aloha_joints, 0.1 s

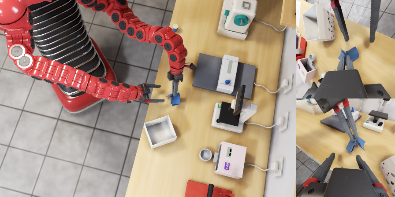R joints 26 28 -35 -3 39 -11 -57, 645 279 46, 24 77 -59, 95 -30 0, 70. L joints 76 18 -36 13 -12 -35 -122, 690 338 75, 45 -27 -85, -86 14 -50, 5. Torso joints 565. Camera 1081 -95 1657, -26 18 -95, 52 86 2
[1.324, 0.319, -0.634, 0.224, -0.205, -0.604, -2.126, 0.06, 0.462, 0.494, -0.606, -0.056, 0.688, -0.192, -0.993, 0.88, 0.565]

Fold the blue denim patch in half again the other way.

[1.255, 0.240, -0.600, 0.295, -0.164, -0.599, -2.265, 0.00, 0.464, 0.495, -0.607, -0.056, 0.689, -0.192, -0.992, 0.88, 0.565]
